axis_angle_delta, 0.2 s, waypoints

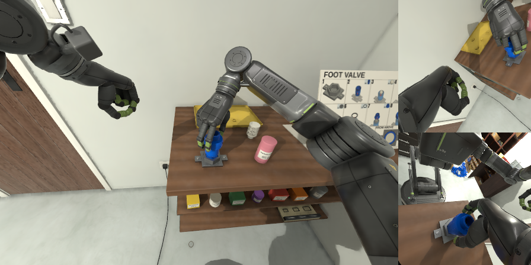R 530 -106 932, 0 0 -100, -69 73 0, 66, tips 15 6 125, 24 87 126, 6 87 125, -10 40 66, -22 39 60. L 548 131 1014, 0 0 -100, -87 50 0, 0, tips 17 -40 106, 19 -50 107, 7 -44 67, -10 -42 59, -21 -41 54. Base. Head -8 22. Camera 226 -12 1200, 78 -12 -61, -13 -99 4

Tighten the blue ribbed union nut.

right position: 0.0 0.1 0.0; rotation: -0.02 0.04 1.00 1.5; gripper: 6.7; thumb: 0.0 0.1 0.0; index: 0.0 0.0 0.0; middle: 0.0 0.0 0.0; ring: 0.0 0.0 -0.1; little: 0.1 0.0 -0.1
left position: 0.0 0.0 0.0; thumb: 0.0 -0.3 -0.2; index: 0.0 0.2 -0.1; middle: 0.0 0.0 0.0; ring: 0.0 0.1 0.0; little: 0.0 0.0 0.0
base: 0.0 0.0 0.0
